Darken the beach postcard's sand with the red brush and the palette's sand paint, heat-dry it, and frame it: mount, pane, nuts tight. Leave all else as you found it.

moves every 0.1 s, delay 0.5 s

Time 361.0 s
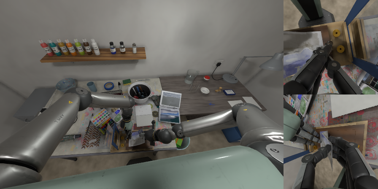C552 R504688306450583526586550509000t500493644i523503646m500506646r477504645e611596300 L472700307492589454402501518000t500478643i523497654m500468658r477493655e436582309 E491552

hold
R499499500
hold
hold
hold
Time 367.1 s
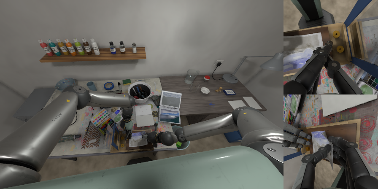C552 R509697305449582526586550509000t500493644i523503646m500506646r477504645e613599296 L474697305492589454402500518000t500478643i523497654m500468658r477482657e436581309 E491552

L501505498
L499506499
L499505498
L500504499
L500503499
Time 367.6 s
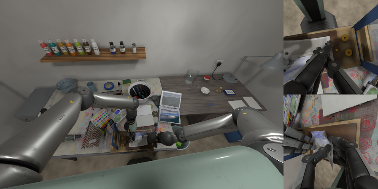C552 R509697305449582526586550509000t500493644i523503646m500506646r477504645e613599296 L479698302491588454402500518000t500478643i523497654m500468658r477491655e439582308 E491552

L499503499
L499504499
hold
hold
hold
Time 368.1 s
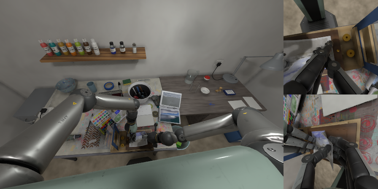C552 R509697305449582526586550509000t500493644i523503646m500506646r477504646e613599296 L480700302492588454402500518000t500478643i523497654m500468658r477492655e441584308 E491552

R498498500t500506498i500499499m500493497r500498499 Lr500497501
R496497499t500499500i500499500m500499500r500499500
R495497499i500501500m500501500r500501500 Lr500496501
R495497499 Lr500495502
R496498499t500499500i500501500m500502500r500501500 Lr500494502
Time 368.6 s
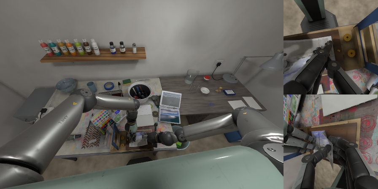C552 R509698305449582526586550509000t500493644i523503646m500506646r477504646e612599296 L480700302492588454402500518000t500478643i523497654m500468658r477493655e441584308 E491552

Rm500502500
Rt500495499i500504499m500506500r500505499
Rt500490500i500512499m500511501r500510500
Rt500492501i500513499m500512501r500510500 Lr500493501
Rt500495501i500511499m500510501r500505501 Lr500492501
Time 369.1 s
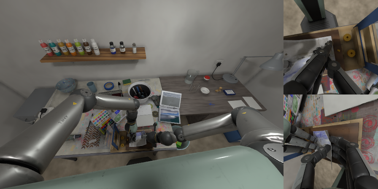C552 R508696305449582526586550509000t500492644i523505647m500507646r477506646e612599297 L480700302492588454402500518000t500478643i523497654m500468658r477494655e441584308 E491552

Ri500506499m500507500
Lr500491501
Ri500499500 Lr500490502
Rm500501501
Ri500497500m500497500 Lr500489501
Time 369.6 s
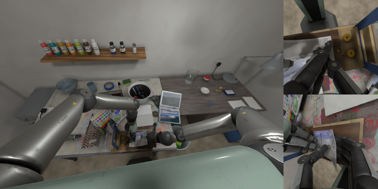C552 R508696305449582526586550509017t500483645i523519646m500518646r477516646e612599297 L480700302492588454402500518000t500478643i523497654m500468658r477494655e441584308 E491552

Ri500496500m500495500
Ri500496500 Lr500489501
Ri500496501m500497500 Lr500489501
L499503499r500488501
Ri500497500 Lr500487500
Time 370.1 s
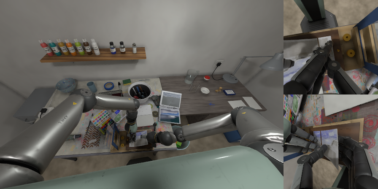C552 R508696305450582526586550509021t500483645i523521646m500521647r477516647e612599297 L480700302492588454402500518000t500478643i523497654m500468658r477493655e441584308 E491552

Ri500498500
R499500500500499499500 Lr500487500
R500500500500499498500 Lr500485501
R501500500500500497500 Lr500489501
R502501499501500495500 Lr500490502
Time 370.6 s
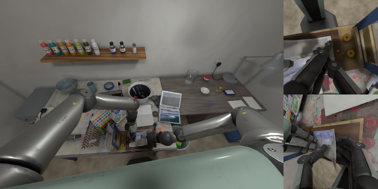C552 R508696305450582526586550509016t500483645i523516647m500516646r477516647e612599297 L480700302492588454402500518000t500478643i523497654m500468658r477493655e441584308 E491552

R503501499501500494500
R503501500501500494500 Lr500492503
R504501500501500494500i500501500
R505500500501500495500 Lr500492503
R506500500500500496500 L500503499r500492503
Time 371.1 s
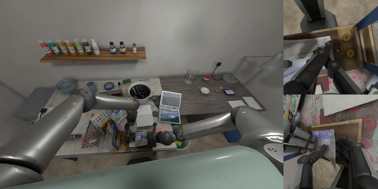C552 R508697305452584526588547509015t500483645i523515647m500516646r477516647e612599298 L480701302492588454402500518000t500478643i523497654m500468658r477488653e441584308 E491552

R506500500500500497500i500502500 Lr500494503
R504500499500501497500
R504500499 Lr500493502
R503499499500500498500 Lr500494501
R505499499 Lr500493502
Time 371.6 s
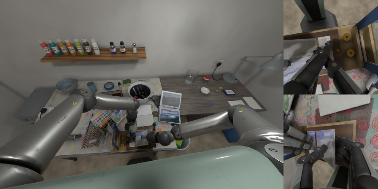C552 R511698305461588527592537510015t500483645i523515647m500516646r477516647e610599299 L480700302492589454402500518000t500478643i523497654m500468658r477488654e441584308 E491552

R505499499
R504500500
R502499500 Lr500491501
R501499499
Lr500492501
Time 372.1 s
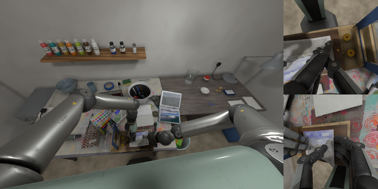C552 R513697305465590527594534510016t500483645i523516647m500516646r477516647e610598300 L480700302492589454402500518000t500478643i523497654m500468658r477490655e441584308 E491552

R500500499 Lr500491501
hold
hold
Lr500490501
L498502498
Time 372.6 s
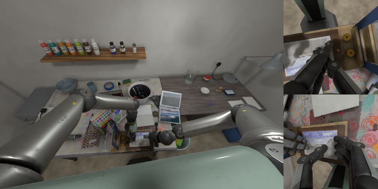C552 R515697305465590527594534510016t500483645i523516647m500516646r477516647e611597299 L480700302492589454402500518000t500478643i523497654m500468658r477491656e440584308 E491552

Lr500489501
L498501498r500489501
L497501498r500489500
hold
L497502497r500490500
Lr500492499
L497502497r500494499
Lr500496500
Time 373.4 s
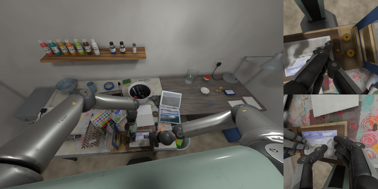C552 R515697305465590527594534510016t500483645i523516647m500516646r477516647e611597299 L480700302492589454402500518000t500478643i523497654m500468658r477490656e440584308 E491552

Lr500498501
L498501497r500500501
Lr500500501
Lr500501501
Lr500502501
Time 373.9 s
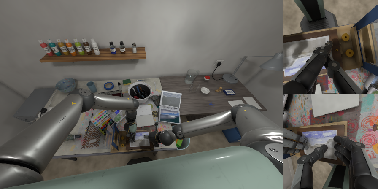C552 R515697305465590527594534510016t500483645i523516647m500516646r477516647e611597299 L479700302492589454402500518000t500478643i523497654m500468658r477483654e439584308 E491552

Lr500502501
Lr500502501
L498499498r500502500
L498496498498500501500r500502500
L499492499r500505499
R499499500500499500500t500498500i500501500m500501500r500502500 L498490502498499501500
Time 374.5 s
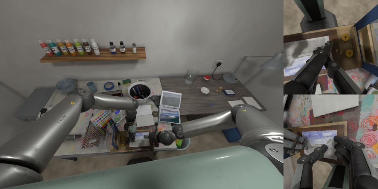C552 R515697305465590527594534510016t500483645i523516647m500516646r477516647e611597299 L479700302492589455402500518000t500478643i523497654m500468658r477485655e439584308 E491552

R499498504497497501500t500497500i500502500m500502500 L493493505496497501500
R498496509494495502500t500498500i500501500m500501500 L488497508494495500500
R497495514491492502500t500496500i500504500m500504500r500504500 L485499510494494500500r500501500
R497495516489490502500t500499500i500502500m500502500r500501500 L485500510494495501500
R498497514489491502500t500496500i500505500m500505500r500504500 L490502506496497501500
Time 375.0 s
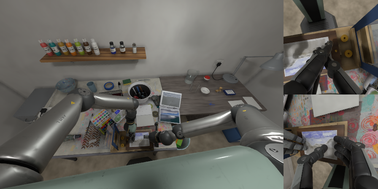C552 R515697305465590527594534510016t500483645i523516647m500516646r477516647e611597299 L478698302492588453402500518000t500478643i523497654m500468658r477489656e439582308 E491552

R499502510490492502500t500495500i500505500m500505500r500505500 L496505502
R498507507493493502500 L499506499500499500500
R498509505495494501500 L499506499
R498510503495495501500r500501500 L498506499
R498510503496495502500 L499505498
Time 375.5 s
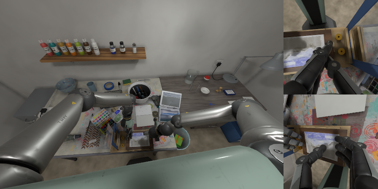C552 R514696311459591509591539516022t500479645i523519647m500519647r477519647e610591304 L472697307495582443400500509000t500478643i523497654m500468658r477491655e442584307 E491552

R498509501497497501500 L498505498
R499506500 L498506499
R498503500
R498502500 L497506499
R497501500
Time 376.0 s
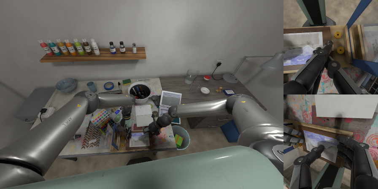C552 R514700315456590493587544521032t500475645i523524647m500524647r477524647e605592308 L472700307496582443400500508000t500478643i523497654m500468658r477492655e444587307 E491552

hold
R496501500 Lr500497501
R495501499r500502501
R494501499 Lr500496501
R494501499500499501500m500500501 Lr500495502
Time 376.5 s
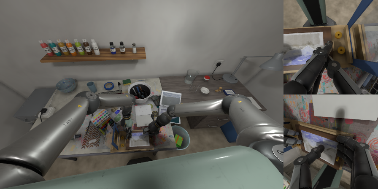C552 R513702315456589490587545522031t500474645i523523646m500523646r477523646e603593309 L472700308496582443400501508000t500478643i523497654m500468658r477493655e444587307 E491552

R493501499 Lr500494502
R493501499 Lr500493502
R492501499 Lr500494501
R492501499m500497501 Lr500492501
R492501499m500496501
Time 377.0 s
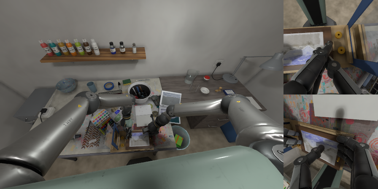C552 R512702315457590491587544522033t500474645i523524647m500525646r477523646e603593309 L472700308496582443400501508000t500478643i523497654m500468658r477494655e444587307 E491552

R492500500m500495501 Lr500491502
R492500500m500494501r500499500
R492499500500500503500m500492501 Lr500491502
R492499500500501506500m500491500
R493499500499502510500m500489500 Lr500490502
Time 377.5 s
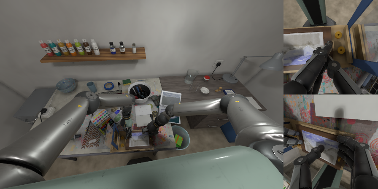C551 R511702315457590490587544522036t500474645i523524647m500528646r477525647e601593310 L472700308496582443400501508000t500478643i523497654m500468658r477494655e444587307 E491552

R493499501498502513500m500487499
R492499500497502515500m500485498
R490500500498502514500m500483498 Lr500489502
R487500500499502513500m500482497 Lr500488502
R486500499499501511500m500480497
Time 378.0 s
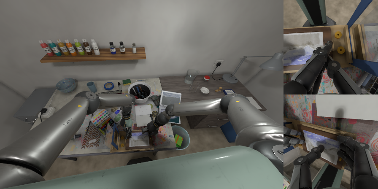C552 R511701315455589490586546521039t500474645i523524647m500531648r477524647e603593309 L472700308496582443400501508000t500478643i523497654m500468658r477493655e444587307 E491552

R485500499499500510500m500479496 Lr500486503
Rm500478496 Lr500485503
Rm500476495 Lr500484503
Rm500475495
Rm500474494 Lr500482503
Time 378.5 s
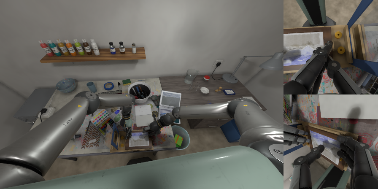C551 R511700316439578490577562515039t500474645i523524647m500531648r477524647e608594303 L471700308496582443400500508000t500478643i523497654m500468658r477495654e443587307 E491552

Rm500473494
Rm500472493
Rm500471493 Lr500483503
Rm500470492
R486499497m500470492
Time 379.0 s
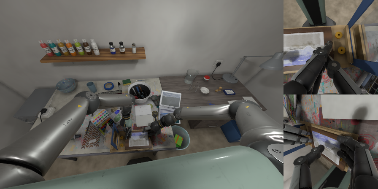C552 R511700316436576490575565514039t500474645i523524647m500531648r477524647e609594303 L471700308496582443400500508000t500478643i523497654m500468658r477495654e443587307 E491552

R489498497m500470491
R498500498m500494498 Lr500481504
R506499500m500515505 Lr500482504
R508499500m500520506 Lr500482504
R506499500m500515504
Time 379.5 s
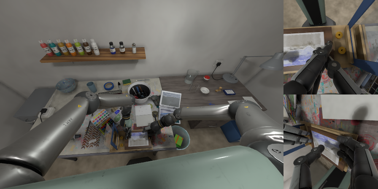C552 R511700316436576490575565514035t500474645i523524647m500527647r477524647e609595302 L471700308495582443400500508000t500478643i523497654m500468658r477496653e443587307 E491552

R503498500 Lr500481504
R500497499502499500500 Lr500477504
R499496499503498500500 Lr500475504
R499496499502498501500 Lr500476504
R499496499503498501500
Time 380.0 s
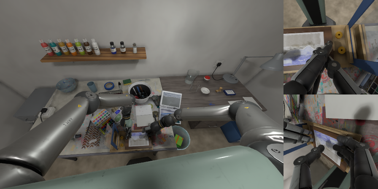C552 R511700315433574489572568514024t500474645i523524647m500516645r477524647e611595302 L471700308496582443400500508000t500478643i523497654m500468658r477495654e444587307 E491552

R498496498504498500500 Lr500476503
R498496498505498500500 Lr500473504
R498496498505498500500 Lr500474504
R498497498504498500500 Lr500475504
R498498499503499500500 Lr500474504
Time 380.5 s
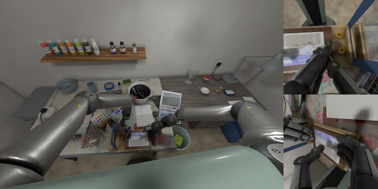C552 R512698315433573490571568518031t500474645i523524647m500524647r477524647e612594301 L471700308495582443400500508000t500478643i523497654m500468658r477495655e444587307 E491552

Lr500471503
Lr500472503
hold
Lr500475503
R500499500500500499500
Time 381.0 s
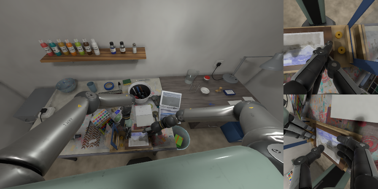C552 R511697315433574493570566526031t500474645i523524647m500524647r477524647e613593301 L471700308495582443400499508000t500478643i523497654m500468658r477494655e444587307 E491552

R501501500499500496500 Lr500474502
R501503501498501492500 Lr500471503
R501504501497502488500 L500506496r500479502
R501505501497502485500e483496518 Lr500482502
R500507501497501487500 Lr500482502
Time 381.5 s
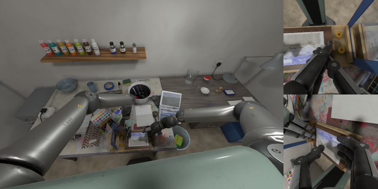C552 R511696315433574494570566527031t500474645i523524647m500524647r477524647e614593300 L471700308495582443400500508000t500478643i523497654m500468658r477493655e444587307 E491552

R500508502498500491500 Lr500481502
R500508501499499494500 Lr500482502
R499506500 Lr500483502
R499504500
R499503499
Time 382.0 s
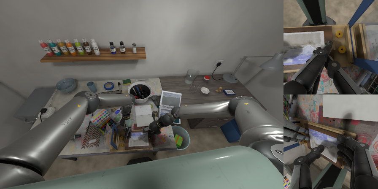C552 R512699315448585492582553523031t500474645i523524647m500524647r477524647e609592305 L471700309496582443400500508000t500478643i523497654m500468658r477486656e444587307 E491552

R498501499r500501500 Lr500481501
R497501498m500501500r500502500 Lr500482501
R496501498 Lr500483501
R496501499r500503500 Lr500486501
R496501499 Lr500485501
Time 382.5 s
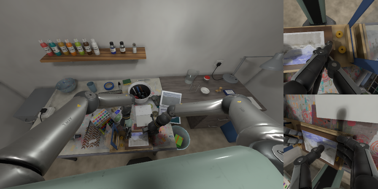C552 R512702316454588490585547522031t500474645i523524647m500523647r477522647e604593309 L471700308496582443400500508000t500478643i523497654m500468658r477487657e444587307 E491552

R495501499500500500500m500501500
R495501499r500502501
R495500499 Lr500485501
R495500499500500501500m500500501r500502501 Lr500484501
R496499499499500503500 Lr500485501
